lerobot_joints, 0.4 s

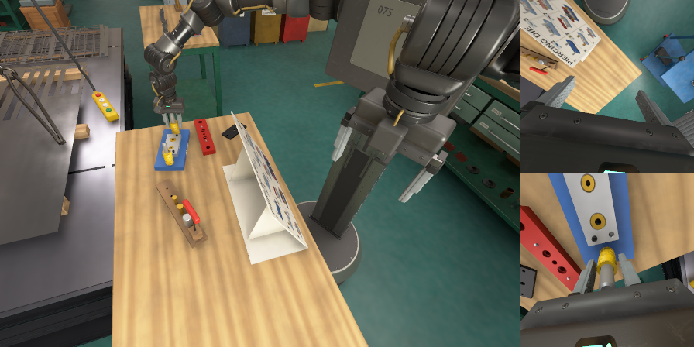R joints 68 66 -110 63 -50 9 -134, 413 -655 920, 0 0 -100, 72 -69 0, 41. L joints 122 17 -102 97 -84 30 168, 510 131 1336, -1 0 -100, 0 100 0, 110. Torso joints 941. Base. Camera 844 169 1635, -52 -40 -76, -67 74 6
{"right_j1.pos": 68.3, "right_j2.pos": 65.9, "right_j3.pos": -110.5, "right_j4.pos": 62.6, "right_j5.pos": -49.7, "right_j6.pos": 9.3, "right_j7.pos": -134.4, "right_grip.pos": 37, "left_j1.pos": 122.0, "left_j2.pos": 17.0, "left_j3.pos": -102.3, "left_j4.pos": 97.0, "left_j5.pos": -84.0, "left_j6.pos": 30.2, "left_j7.pos": 168.3, "left_grip.pos": 100, "t1.pos": 940.5, "forward.pos": 0.0, "left.pos": 0.0, "turn_left.pos": 0.0}

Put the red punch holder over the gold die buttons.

{"right_j1.pos": 69.3, "right_j2.pos": 66.8, "right_j3.pos": -110.3, "right_j4.pos": 64.1, "right_j5.pos": -50.7, "right_j6.pos": 8.6, "right_j7.pos": -134.3, "right_grip.pos": 43, "left_j1.pos": 122.0, "left_j2.pos": 17.1, "left_j3.pos": -102.3, "left_j4.pos": 97.1, "left_j5.pos": -84.0, "left_j6.pos": 30.2, "left_j7.pos": 168.4, "left_grip.pos": 100, "t1.pos": 940.6, "forward.pos": 0.1, "left.pos": 0.0, "turn_left.pos": 0.0}
